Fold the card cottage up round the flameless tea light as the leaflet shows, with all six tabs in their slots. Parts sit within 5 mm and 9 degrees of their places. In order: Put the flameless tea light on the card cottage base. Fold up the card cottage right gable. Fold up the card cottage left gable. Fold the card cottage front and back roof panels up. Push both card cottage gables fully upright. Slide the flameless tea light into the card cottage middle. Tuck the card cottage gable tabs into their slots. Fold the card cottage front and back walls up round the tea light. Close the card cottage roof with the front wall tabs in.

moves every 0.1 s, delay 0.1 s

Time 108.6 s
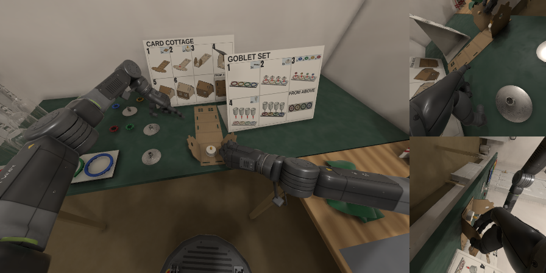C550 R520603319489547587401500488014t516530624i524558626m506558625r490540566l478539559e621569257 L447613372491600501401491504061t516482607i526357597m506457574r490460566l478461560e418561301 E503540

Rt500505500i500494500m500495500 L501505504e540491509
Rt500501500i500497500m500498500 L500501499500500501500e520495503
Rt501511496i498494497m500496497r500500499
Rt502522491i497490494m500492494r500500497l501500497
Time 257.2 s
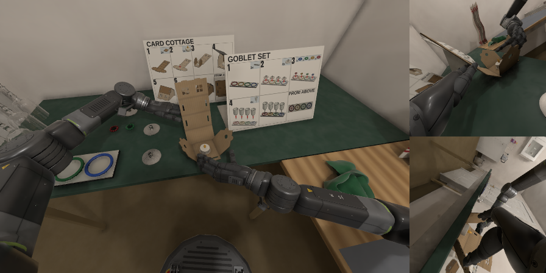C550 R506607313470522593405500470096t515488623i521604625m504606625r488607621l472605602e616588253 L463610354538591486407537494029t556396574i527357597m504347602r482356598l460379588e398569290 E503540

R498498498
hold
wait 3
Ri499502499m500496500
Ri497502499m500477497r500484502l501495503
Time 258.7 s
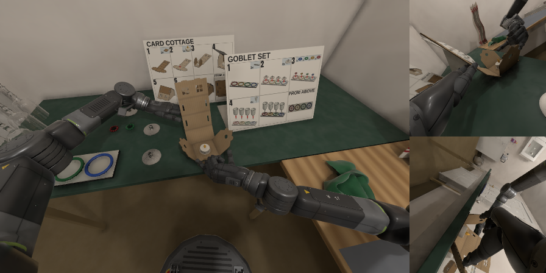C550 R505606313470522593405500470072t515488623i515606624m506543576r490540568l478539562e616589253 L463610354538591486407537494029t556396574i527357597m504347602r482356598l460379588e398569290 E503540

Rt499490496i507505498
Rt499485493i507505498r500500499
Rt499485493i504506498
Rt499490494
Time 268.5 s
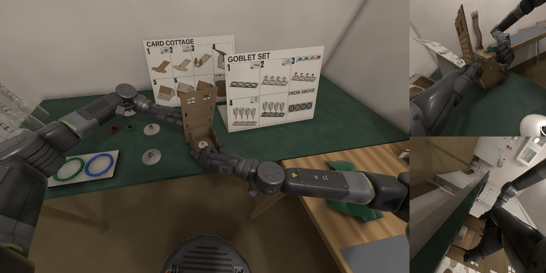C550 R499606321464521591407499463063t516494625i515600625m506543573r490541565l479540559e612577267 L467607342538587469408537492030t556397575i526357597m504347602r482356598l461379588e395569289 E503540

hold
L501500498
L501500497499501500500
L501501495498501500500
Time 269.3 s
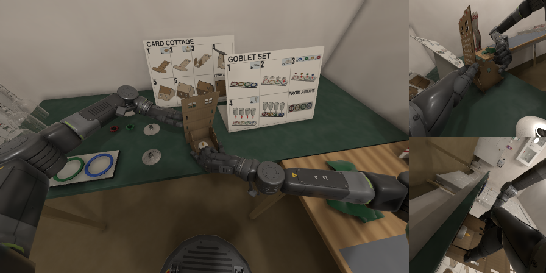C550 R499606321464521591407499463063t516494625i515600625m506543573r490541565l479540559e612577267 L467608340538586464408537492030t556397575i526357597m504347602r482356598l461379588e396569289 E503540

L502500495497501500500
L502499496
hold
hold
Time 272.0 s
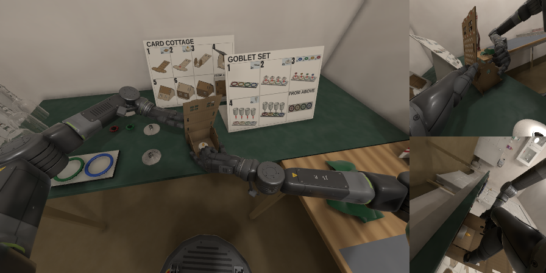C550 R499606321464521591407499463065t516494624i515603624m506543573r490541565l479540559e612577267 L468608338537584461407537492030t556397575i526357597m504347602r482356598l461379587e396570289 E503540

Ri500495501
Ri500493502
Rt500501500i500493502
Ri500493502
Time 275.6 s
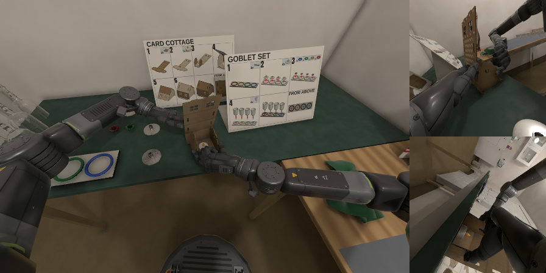C550 R499606321464521591407499463059t516495624i515594626m506543573r490541565l479540559e612577267 L468608338537584461407537492030t556397575i526357597m504347602r482356598l460378587e396570289 E503540

Rt500501500
Rt500500499
Ri500499500
hold
Ri500498500
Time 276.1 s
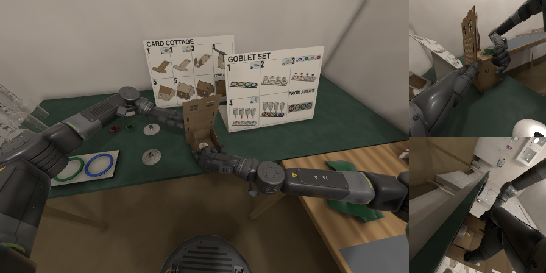C550 R499606321464521591407499463060t516494623i515594626m506543573r490541565l479540559e612577267 L468608338537584461407537492030t556397575i526357597m504347602r482356598l460378587e396570289 E503540

Ri500498501
Ri499497501
hold
Rt499501500i500498500
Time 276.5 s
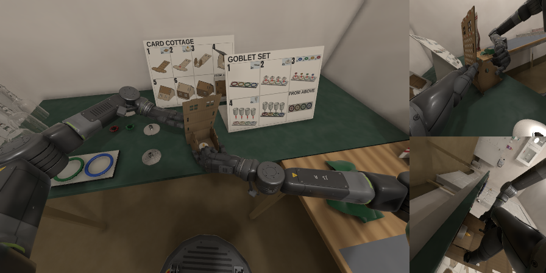C550 R499606321464522591407499463059t516494623i515593627m506543573r490541565l479540559e612577267 L468608338537584461407537492030t556397575i526357597m504347602r482356598l460378587e396570289 E503540

hold
Ri501500500
hold
hold
Ri499500500
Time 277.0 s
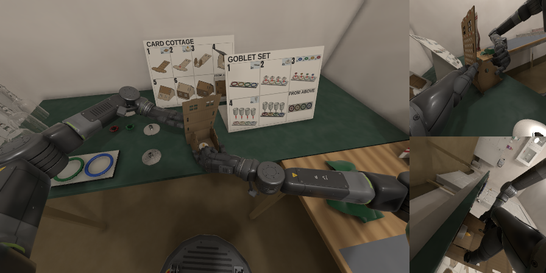C550 R499606321464521591407499463059t516495623i516593627m506543573r490541565l479540559e612577267 L468608338537584461407537492030t556397575i526357597m504347602r482356598l460378587e396570289 E503540

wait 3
Rt501500500
hold
Ri501500500
Rt501500500
hold
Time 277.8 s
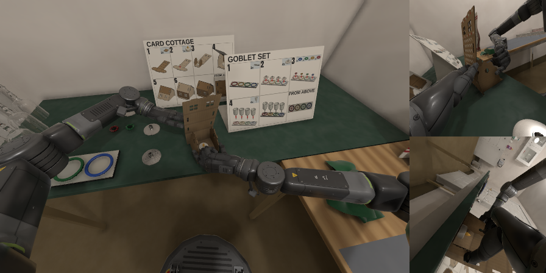C550 R499606321464521591407499463059t517495623i515594627m506543573r490541565l479540559e612577267 L468608338537584461407537492030t556397575i526357597m504347602r482356598l460378587e396570289 E503540

Rt501500500
hold
Rt502500500
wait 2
Ri499500500
hold
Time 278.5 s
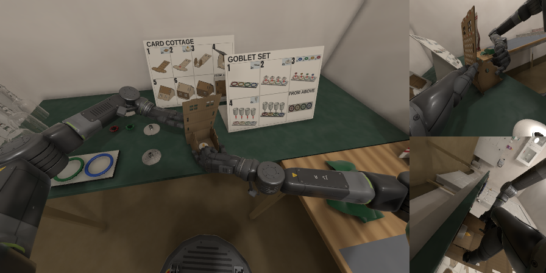C550 R499606321464521591407499463060t519494623i515594626m506543573r490541565l479540559e612577267 L468608338537584461407537492030t556397575i526357597m504347602r482356598l460378587e396570289 E503540

Ri499499500
hold
Ri500499500
hold
Rt501500500
Ri501499500
hold
Ri501498500
Ri500498501
Ri500497501
hold
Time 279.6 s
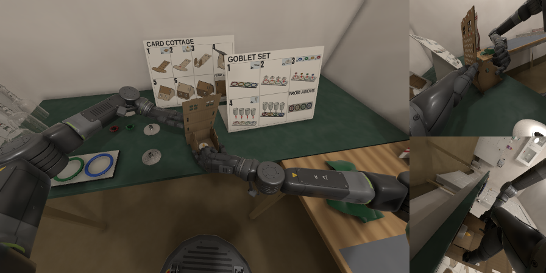C550 R499605321464521591407499463060t519494623i515594627m506543573r490541565l479540559e612577267 L468608338537584461407537492030t556397575i526357597m504347602r482356598l460378587e396570289 E503540

hold
Ri500499500
hold
hold
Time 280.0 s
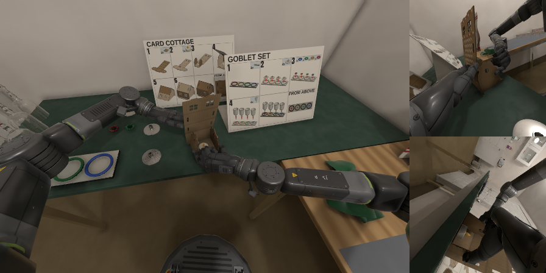C550 R499606321464521591407499463059t519494623i515592627m506543573r490541565l479540559e612577267 L468608338537584461407537492030t556397575i526357597m504347602r482356598l460378587e396570289 E503540

Ri499500500
hold
Ri500501500
hold
hold
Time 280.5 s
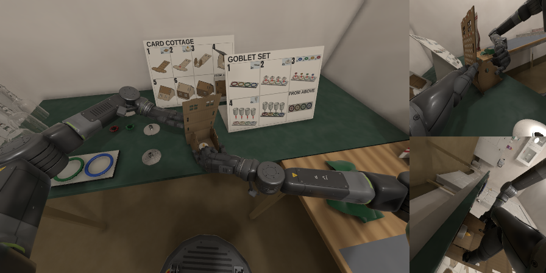C550 R499606321464521591407499463060t519494623i515593627m506543573r490541565l479540559e612577267 L468608338537584461407537492030t556397575i526357597m504347602r482356598l460378587e396570289 E503540

hold
hold
hold
Ri500501500
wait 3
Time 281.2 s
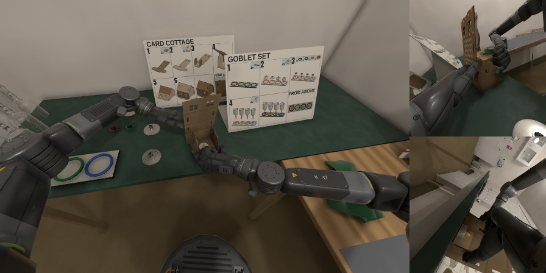C550 R499606321464521591407499463061t519494623i515595626m506543573r490541565l479540559e612577267 L468608338537584461407537492030t556397575i526357597m504347602r482356598l460378587e396570289 E503540

hold
Ri500500499
hold
hold
Ri500499500
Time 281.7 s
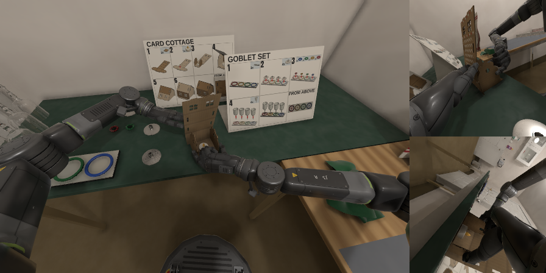C550 R499606321464521591407499463061t519494623i515596625m506543573r490541565l479540559e612577267 L468608338537584461407537492030t556397575i526357597m504347602r482356598l460378587e396570289 E503540

Ri500497501
Ri500496502
Ri500496501
hold
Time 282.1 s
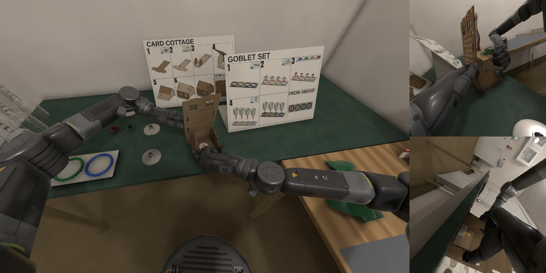C550 R499606321464521591407499463060t519494623i515594627m506543573r490541565l479540559e612577267 L468608338537584461407537492030t556397575i526357597m504347602r482356598l460378587e396570289 E503540

Ri500499500
hold
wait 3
Ri500500499
hold
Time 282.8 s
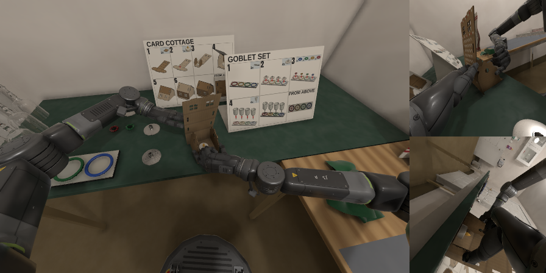C550 R499606321464521591407499463060t519494623i515593627m506543573r490541565l479540559e612577267 L468608338537584461407537492030t556397575i526357597m504347602r482356598l460378587e396570289 E503540

Ri500501500
hold
Ri500499501
Ri500497500
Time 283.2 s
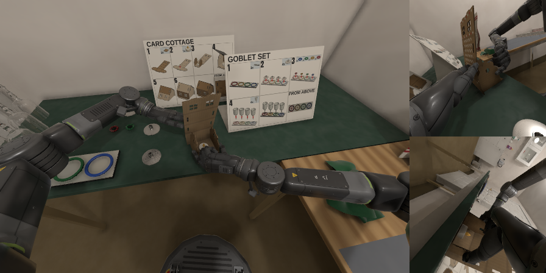C550 R499606321464521591407499463061t519494623i515595626m506543573r490541565l479540559e612577267 L468608338537584461407537492030t556397575i526357597m504347602r482356598l460378587e396570289 E503540

Ri500497500
hold
Ri500499501
Ri500498501
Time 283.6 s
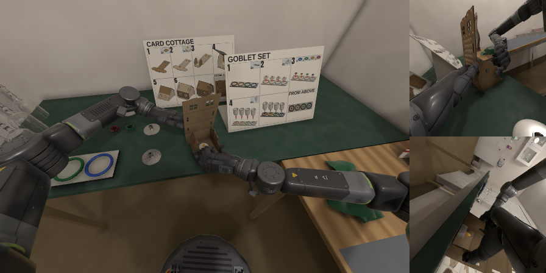C550 R499606321464521591407499463059t519494623i515593626m506543573r490541565l479540559e612577267 L468608338537584461407537492030t556397575i526357597m504347602r482356598l460378587e396570289 E503540

hold
Ri501499500
Rt499506503i500495501
Rt500502501i500501500
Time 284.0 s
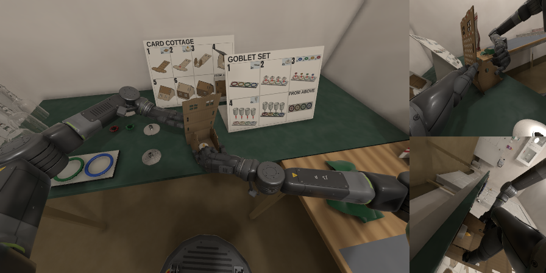C550 R499606321464521591407499463059t519494623i515592627m506543573r490541565l479540559e612577267 L468608338537584461407537492030t556397575i526357597m504347602r482356598l460378587e396570289 E503540

Rt501500500i500502499
Rt500498499i500504499
Rt500498499i500504499
hold
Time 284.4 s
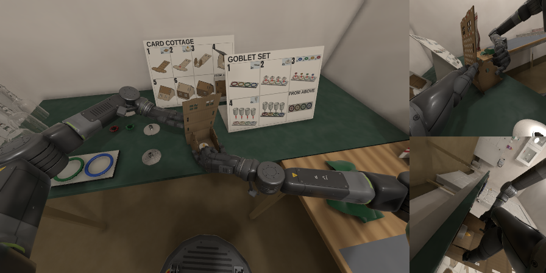C550 R499606321464521591407499463060t519494624i515595626m506543573r490541565l479540559e612577267 L468608338537584461407537492030t556397575i526357597m504347602r482356598l460378587e396570289 E503540

hold
Rt499500500
hold
Ri500499500
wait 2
Ri500499500
Ri500498501
hold
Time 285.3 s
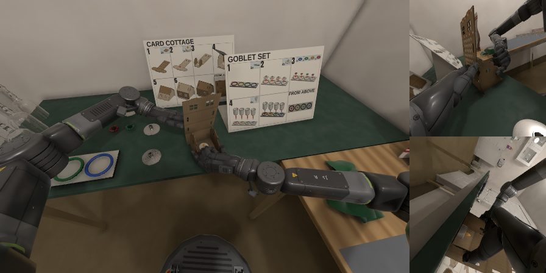C550 R499606321464521591407499463062t519493623i515596626m506543573r490541565l479540559e612577267 L468608338537584461407537492030t556397575i526357597m504347602r482356598l460378587e396570289 E503540

Ri500497501
Rt499501500
Ri500499500
hold
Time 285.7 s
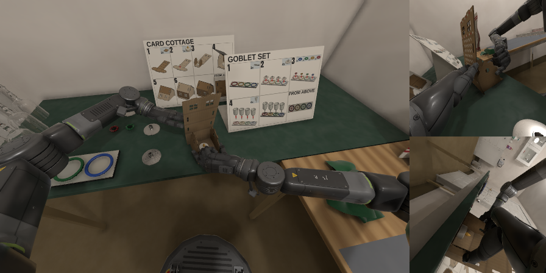C550 R499606321464521591407499463061t518493623i515594627m506543573r490541565l479540559e612577267 L468608338537584461407537492030t556397575i526357597m504347602r482356598l460378587e396570289 E503540

Rt499500500i500501500
hold
Ri500501500
Ri500501499
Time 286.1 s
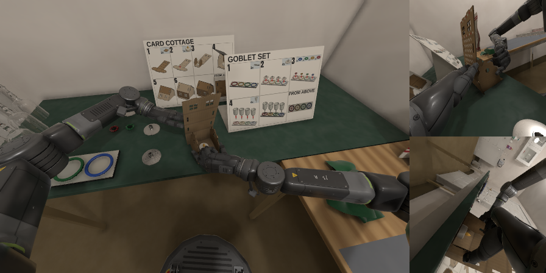C550 R499606321464521591407499463062t518493623i515596626m506543573r490541565l479540559e612577267 L468608338537584461407537492030t556397575i526357597m504347602r482356598l460378587e396570289 E503540

hold
Ri500502499
Ri500501500
hold
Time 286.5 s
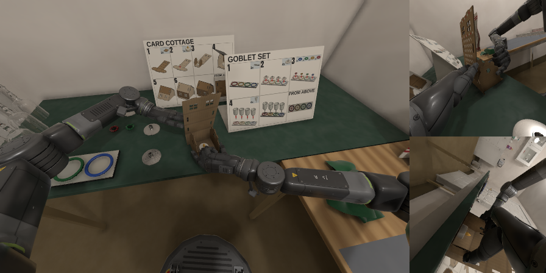C550 R499606321464521591407499463063t518493623i515598625m506543573r490541565l479540559e612577267 L468608338537584461407537492030t556397575i526357597m504347602r482356598l460378587e396570289 E503540

Ri500498501
Ri500497501
hold
hold
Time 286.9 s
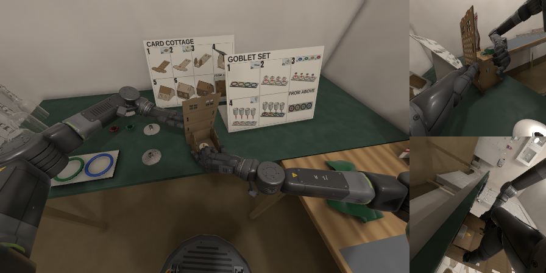C550 R499606321464521591407499463062t518493623i515597626m506543573r490541565l479540559e612577267 L468608338537584461407537492030t556397575i526357597m504347602r482356598l460378587e396570289 E503540

hold
hold
Rt501500500
hold
Ri501500500
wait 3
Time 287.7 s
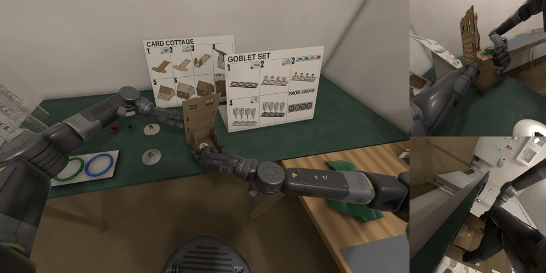C550 R499606321464521591407499463063t518493623i516597626m506543573r490541565l479540559e612577267 L468608338537584461407537492030t556397575i526357597m504347602r482356598l460378587e396570289 E503540

Ri499500500
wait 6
Ri500500499
hold
hold
hold
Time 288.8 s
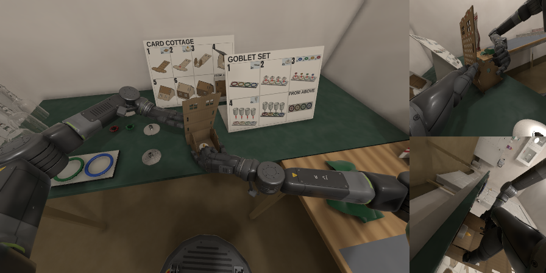C550 R499606321464521591407499463063t518493623i515598625m506543573r490541565l479540559e612577267 L468608338537584461407537492030t556397575i526357597m504347602r482356598l460378587e396570289 E503540

Ri500497501
Ri500495502
Ri500495502
hold
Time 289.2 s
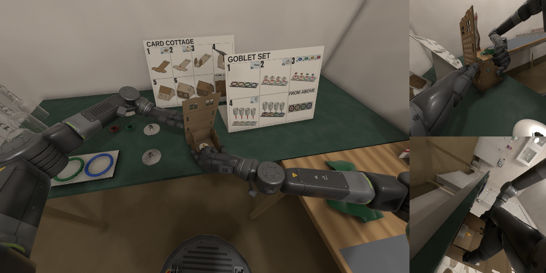C550 R499606321464521591407499463062t518493623i515596626m506543573r490541565l479540559e612577267 L468608338537584461407537492030t556397575i526357597m504347602r482356598l460378587e396570289 E503540

hold
hold
Ri500500499
hold
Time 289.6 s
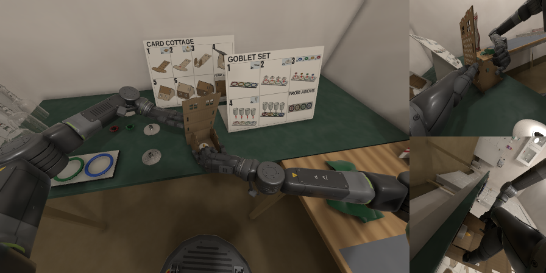C550 R499606321464521591407499463061t518493623i515594627m506543573r490541565l479540559e612577267 L468608338537584461407537492030t556397575i526357597m504347602r482356598l460378587e396570289 E503540

Ri500502499
Ri500501500
Ri500499501
hold
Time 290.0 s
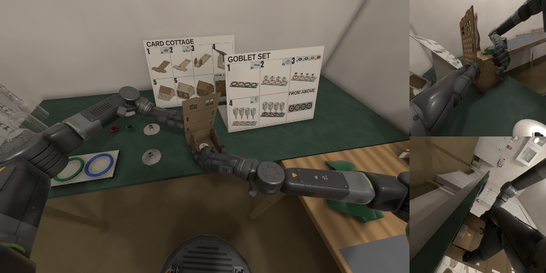C550 R499606321464521591407499463062t518493623i515596626m506543573r490541565l479540559e612577267 L468608338537584461407537492030t556397575i526357597m504347602r482356598l460378587e396570289 E503540

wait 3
Ri501500500
hold
hold
Ri500501500
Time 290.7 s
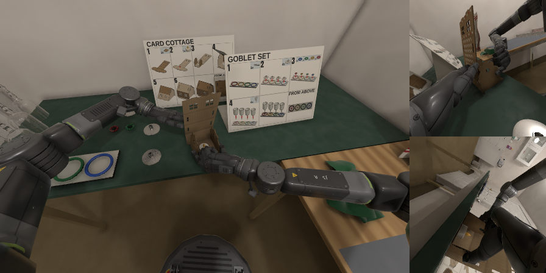C550 R499606321464521591407499463061t518493623i516595627m506543573r490541565l479540559e612577267 L468608338537584461407537492030t556397575i526357597m504347602r482356598l460378587e396570289 E503540

hold
hold
Ri499500500
Ri499500499
hold
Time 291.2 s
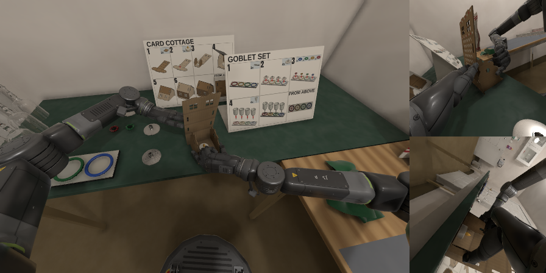C550 R499606321464522591407499463062t518493623i515597626m506543573r490541565l479540559e612577267 L468608338537584461407537492030t556397575i526357597m504347602r482356598l460378587e396570289 E503540

Ri500501499
Ri500501500
Ri500499501
Ri500498501
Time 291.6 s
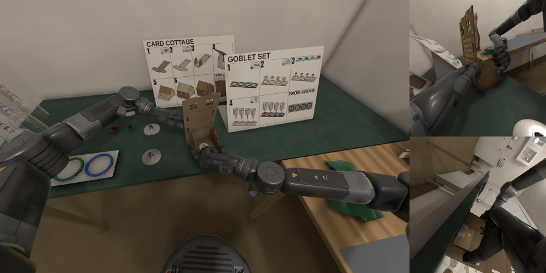C550 R499606321464522591407499463063t518493623i515598625m506543573r490541565l479540559e612577267 L468608338537584461407537492030t556397575i526357597m504347602r482356598l460378587e396570289 E503540

Ri500496501
hold
hold
hold
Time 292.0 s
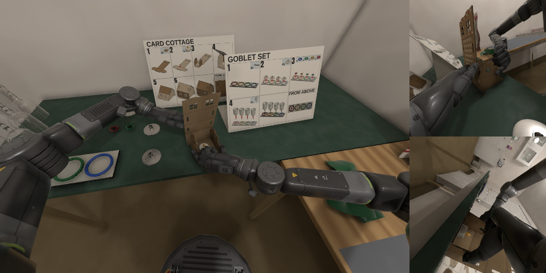C550 R499606321464521591407499463062t518493623i515595626m506543573r490541565l479540559e612577267 L468608338537584461407537492030t556397575i526357597m504347602r482356598l460378587e396570289 E503540

hold
hold
hold
Ri501500500
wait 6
Ri499499500
hold
hold
Ri500499500
hold
Ri500498500
hold
hold
Ri500498501
Ri500497501
Ri500498501
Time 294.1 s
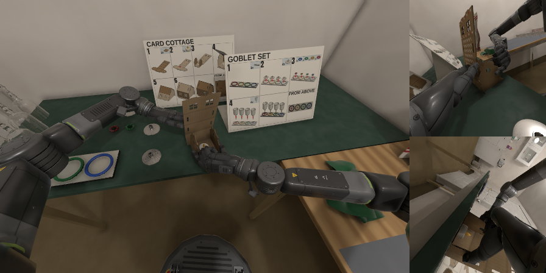C550 R499606321464521591407499463061t518493623i515594626m506543573r490541565l479540559e612577267 L468608338537584461407537492030t556397575i526357597m504347602r482356598l460378587e396570289 E503540

hold
hold
Ri501500500
Rt498494499i500500499
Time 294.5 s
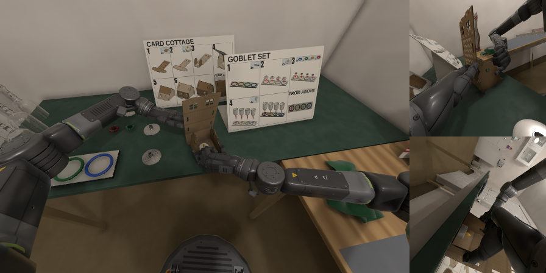C550 R499606321464521591407499463061t518493623i515593627m506543573r490541565l479540559e612577267 L468608338537584461407537492030t556397575i526357597m504347602r482356598l460378587e396570289 E503540

Rt499499501i499500500
Rt499504502
Rt499504502i500500501
Rt500502500
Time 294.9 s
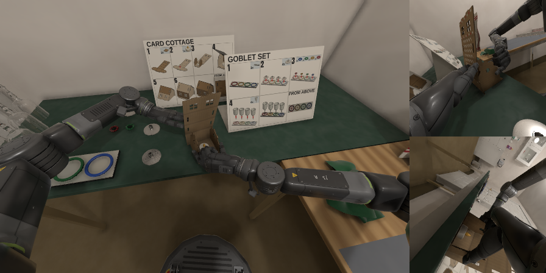C550 R499606321464521591407499463062t517492624i514594627m506543573r490541565l479540559e612577267 L468608338537584461407537492030t556397575i526357597m504347602r482356598l460378587e396570289 E503540

Rt501495498
Rt501487494
Rt499481492
Rt498489495i500499500
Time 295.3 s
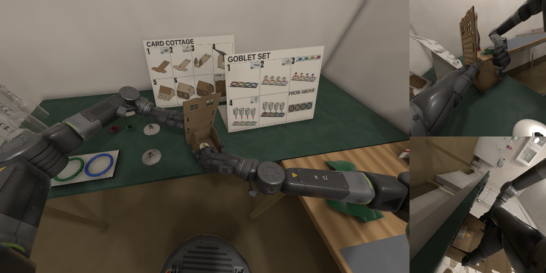C550 R499606321464522591407499463074t517480620i515594627m506543573r490541565l479540559e612577267 L468608338537584461407537492030t556397575i526357597m504347602r482356598l460378587e396570289 E503540

Rt499501501
Rt500508504
Rt501512505
Rt502515505
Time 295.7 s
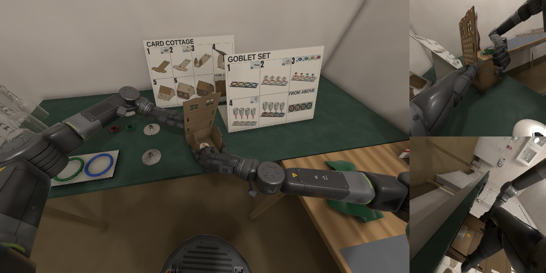C550 R499606321464521591407499463074t516480620i515593627m506543573r490541565l479540559e612577267 L468608338537584461407537492030t556397575i526357597m504347602r482356598l460378587e396570289 E503540

Rt503515504
hold
R498499499
R497499499t501503501
